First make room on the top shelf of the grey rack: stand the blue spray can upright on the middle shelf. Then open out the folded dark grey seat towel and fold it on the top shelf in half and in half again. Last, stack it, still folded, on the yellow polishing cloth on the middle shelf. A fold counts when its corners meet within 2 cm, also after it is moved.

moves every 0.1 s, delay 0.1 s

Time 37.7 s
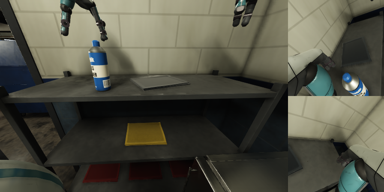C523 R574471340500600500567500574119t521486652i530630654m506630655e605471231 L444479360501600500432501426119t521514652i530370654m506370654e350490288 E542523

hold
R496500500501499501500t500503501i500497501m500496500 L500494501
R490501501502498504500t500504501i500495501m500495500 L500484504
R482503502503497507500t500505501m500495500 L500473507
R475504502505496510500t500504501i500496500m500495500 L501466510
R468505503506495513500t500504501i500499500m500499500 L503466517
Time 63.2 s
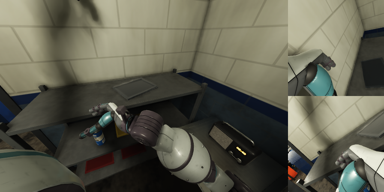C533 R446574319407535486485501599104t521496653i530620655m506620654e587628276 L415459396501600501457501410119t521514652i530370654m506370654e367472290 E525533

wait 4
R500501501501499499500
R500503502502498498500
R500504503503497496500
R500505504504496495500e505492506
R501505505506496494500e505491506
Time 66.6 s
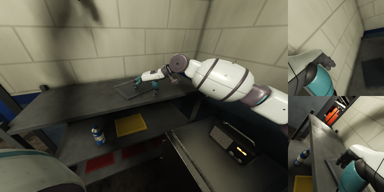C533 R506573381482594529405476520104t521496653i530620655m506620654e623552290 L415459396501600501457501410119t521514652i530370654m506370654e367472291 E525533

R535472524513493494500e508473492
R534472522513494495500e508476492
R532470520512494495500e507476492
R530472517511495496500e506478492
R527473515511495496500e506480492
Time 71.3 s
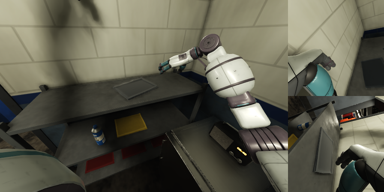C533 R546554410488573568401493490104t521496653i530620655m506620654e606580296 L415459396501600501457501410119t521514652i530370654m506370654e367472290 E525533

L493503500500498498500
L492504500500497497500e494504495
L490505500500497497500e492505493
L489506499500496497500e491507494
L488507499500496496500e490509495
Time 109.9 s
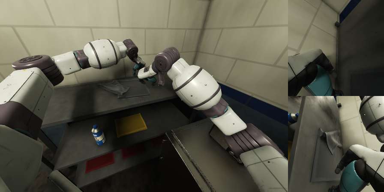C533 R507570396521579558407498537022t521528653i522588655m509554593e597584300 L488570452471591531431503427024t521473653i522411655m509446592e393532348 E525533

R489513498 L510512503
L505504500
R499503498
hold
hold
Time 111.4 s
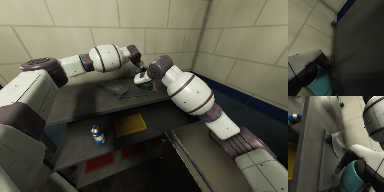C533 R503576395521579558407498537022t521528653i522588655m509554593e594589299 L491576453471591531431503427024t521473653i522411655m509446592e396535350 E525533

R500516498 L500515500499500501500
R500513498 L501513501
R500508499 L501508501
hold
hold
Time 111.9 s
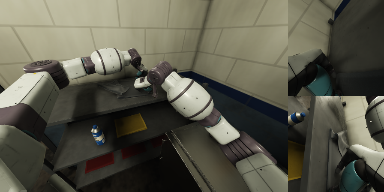C533 R503583394522579558407498537022t521528653i522588655m509554593e595593297 L491582453470591530431502427024t521473653i522411655m509446592e396538351 E525533

hold
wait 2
L500500500
R500499499 L500499499
hold
hold
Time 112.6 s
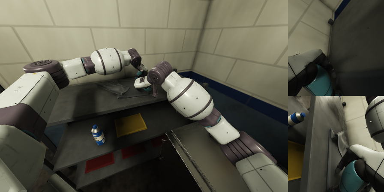C533 R503582394521579558407498537022t521528653i522588655m509554593e595593297 L491582453471591530431502427023t521472653i522411655m509446592e396537351 E525533

hold
L500501500
R500503501 L500504501
R500506501 L500506501
R501506502 L500506501
R501503502 L499505501
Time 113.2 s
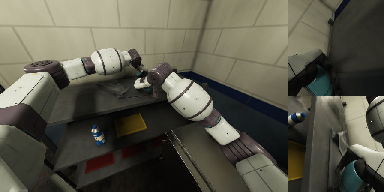C533 R503584394521579558407498537022t521528653i522588655m509554593e595593297 L491582453471591530431502427023t520472653i522411655m509446592e397538351 E525533

R501502503 L499504501t503500500
R500502503
R500502502 L499503501
R500502502
Lt504500500
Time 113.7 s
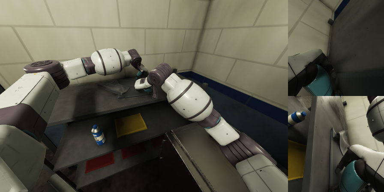C533 R503585394521579558407498537022t521528653i522588655m509554593e595594297 L491582453470591530431502427023t520472653i522411655m509446592e397538351 E525533

Ri500501500 Li500501500
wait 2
Rt501502500i500499500 Lt503499500i500502500
Rt501505500i501496500 L500503500t501496500i500505500
hold
R500502502t500505500i500495500 Li501506500
Rt500504500i500495500 Lt501496501i501506500
Rt500504500i500495500 Li501506500
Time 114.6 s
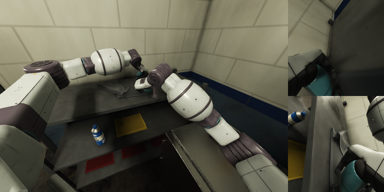C533 R503585395521579558407498537016t521532653i523585655m509554593e595594297 L491582453471591531431502427019t520469653i522415655m509446592e396538351 E525533

Rt501504500i501495500 Lt501496500i501507500
Rt501504500i501494500 Lt501494500i501507500
R501503501t501504500i501494500 Lt501494500i501507500
Rt500504500i501493500 Lt501494500i501508500
Rt500504500i501492499 L499503501t501494499i501508499
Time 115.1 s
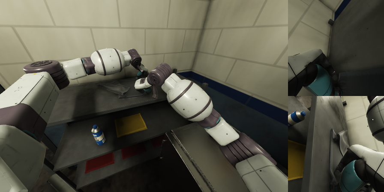C533 R503585395521578558407498537008t521538653i523580656m509554593e595594297 L492582453471591531431502427010t521464654i523422656m509446592e396538351 E525533

Rt500504500i501491499 Lt500493499i501509499
Rt501504500i501495499 Li501509499
Rt500504500i500497499 Lt500495500
Rt500504500 Lt500496500i501508498
Rt500504500 Lt500495500i501507498
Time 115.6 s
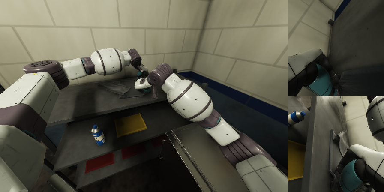C533 R503585395521578558407497537000t521544653i524576656m509554593e595594297 L492582453471591531431503427000t521458653i524432656m509446592e396538351 E525533

Rt500505500 L500503501
Rt500505500 Lt501488496i502512496m500500499
Rt500505500 Lt502478492i504522492m500501496
Rt500505500 Lt504470488i506530487
Lm500500496
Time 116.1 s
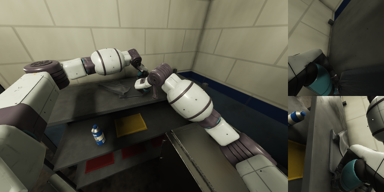C533 R504585395521578558407497537000t521550654i524576655m509554593e595594297 L492582453471591531431502427000t521456654i526434655m509446591e397538351 E525533

Rt501511496i502487496m500500498 Lt503470488i504530486m500500496
Rt503521491i504477492m500499496 Lm500500496
Rt504528487i506469488 Lm500500496
Rm500500496 Lt504469488m500500496
Rm500500496 L499503502m500500496
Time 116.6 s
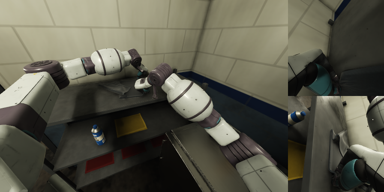C533 R503585395521578558407497537000t521553653i524574655m509554589e595594297 L492582453471591531431502427000t520456653i525435655m509446584e397538351 E525533

Rm500500496 Lm500500497
Rm500500496 Lm500499497
Rm500500496
R500502501m500500496 L499502501m500498499
R498494502m500500496 L498494499
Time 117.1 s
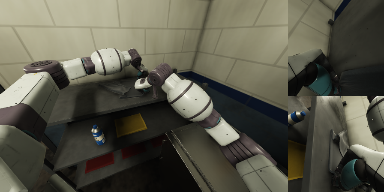C533 R503585395521578558407497537000t522553653i524574655m509554583e595594297 L492582453471591531431502427000t520456653i525435655m509445579e397538351 E525533

R496485502m500501497 L497484498
R494474502 L496474496t504472490i505527488m500500499
R493471501m500502499 L495471494t503479493i504521492
R494475501 L496476494t502485496i502515495e498489497
R495483501 L498483497
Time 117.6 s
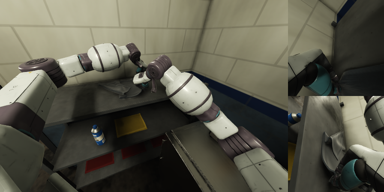C533 R501575395521579558407498537000t522553653i524574655m509555579e593588300 L490572451471591531431502427000t520456654i525435655m509444578e395535350 E525533

R498491501 L500491499t503483495i503516494
hold
L500502501t503482495
hold
hold
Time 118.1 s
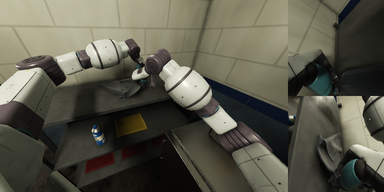C533 R500571396521579558407498537000t522553653i524574655m509556579e591584302 L489568450471591530431502427000t521457654i526436655m509444578e395533349 E525533

hold
hold
R501502500 L500502500
hold
hold
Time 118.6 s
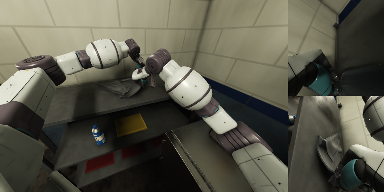C533 R500571396521579558407498537000t522553653i524574655m509556579e592585302 L489568450471591530431502427000t521457654i526437655m509444578e395533350 E525533

hold
R497492498501499503500 L495491497502499497500
R493483497502499506500 L489482496504498494500
R489471494504498510500 L482470493506497491500
R486464492505497513500 L477464491507496489500
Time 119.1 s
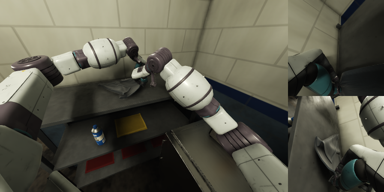C533 R499567395518579559407493536000t522553653i524574655m509556579e591585302 L487564449474591533433507427000t521457654i526437655m509444578e391533347 E525533

R485459491506496515500e508491500 L473458490509495487500e466498477
R485457492506496515500e518479500 L473456489509494486500
R486456492506496516500t503527488e516480499 L474456489509494486500
R486457493506496517500e512485499 L474457490509495486500t503480494i503516494
R485457493506496517500e509488500 L473457491509495486500t503477493i503519493
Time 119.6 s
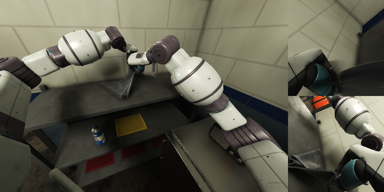C533 R490545392494573568410466529000t521553653i524574655m509556579e595579303 L475542445491589545444533424000t520457654i526437655m509444578e374533336 E525533

R484457493506496516500e508485500 L473456491509494487500t503478493i502517493
R482457493506496513500e505481503 L474455491508495489500t502477492i500519492
R481455492505497510500e496481507 L475454491506497491500t502479493i500519492
R480456492502498506500e486479511 L476456491503498495500t501483495i496515494
R479454493501499503500e484468513 L476453493
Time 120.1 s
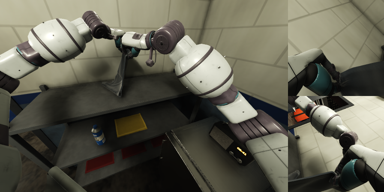C533 R480521388472562573421442519000t521553653i524574655m509556579e597569304 L462518440506582557460555426000t520453653i532437655m509444578e363534326 E525533

R477453493e492448510 L478453493
R478455492e492447508 L479455493
R479453491e485453508 L479453492
R479454491e481459508 L479453492
R480458493e488452502 L480458493t508484495i503518493
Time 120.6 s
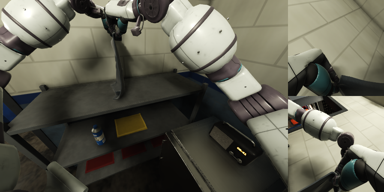C533 R469496384470561573422440518000t521553653i524574655m509556579e591546310 L450493436507581558462556427000t515453653i525435655m509444578e362528324 E525533

R481463494e493451498 L482463495t508486496i503516494
R487472496e498458495 L487472496
R493484497e502469494 L493483497
R498491499e503482496 L497491499i502517494
hold
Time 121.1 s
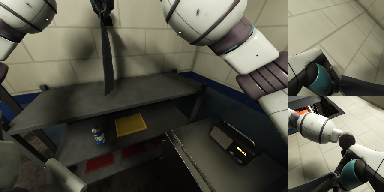C533 R460480381470561573422440518000t521553653i524574655m509556579e588524309 L442477433507581558462556426000t515453653i526435655m509444578e364523325 E525533

hold
hold
hold
hold
L500499499
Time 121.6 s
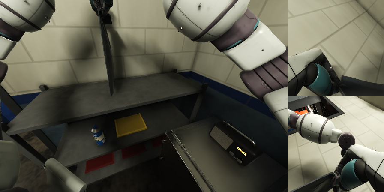C533 R460478381470561574422440518000t521553653i524574655m509556579e588522308 L441476433507581558462556426000t515453653i525436655m509444578e364523324 E525533

hold
hold
R500500500
L500500500
L500499499
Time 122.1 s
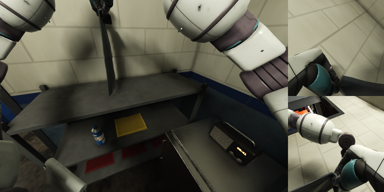C533 R460478381470561574422440518000t521553653i524574655m509556579e588522308 L441476433507581558462556426000t515453653i525436655m509444578e364523325 E525533

hold
hold
hold
R500500501
hold
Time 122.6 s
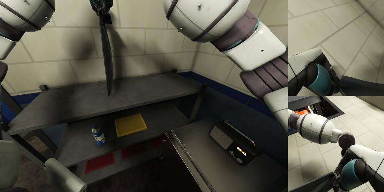C533 R460478381470561574422440517000t521553653i524574655m509556579e588522308 L441475433507581558462556427000t515453653i525436655m509444578e364523325 E525533

hold
hold
hold
hold
hold
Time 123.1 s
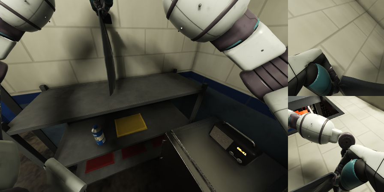C533 R460478381470561574422440517000t521553653i524574655m509556579e588522308 L441475433507581558462556427000t515453653i525436655m509444578e364523325 E525533

hold
hold
hold
hold
hold
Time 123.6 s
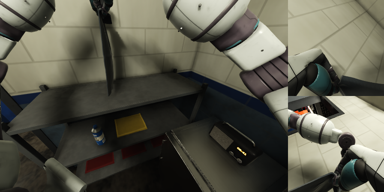C533 R460478381470561574422440517000t521553653i524574655m509556579e588522308 L441475433507581558462556427000t515453653i525436655m509444578e364523325 E525533

hold
hold
hold
hold
hold
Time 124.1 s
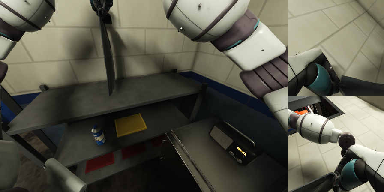C533 R460478381470561574422440517000t521553653i524574655m509556579e588522308 L441475433507581558462556427000t515453653i525436655m509444578e364523325 E525533

R509505503 L509505503
R519511507 L518511506
R530518511 L530518511
R536522514 L536522513
R537525514499500499500 L538526514
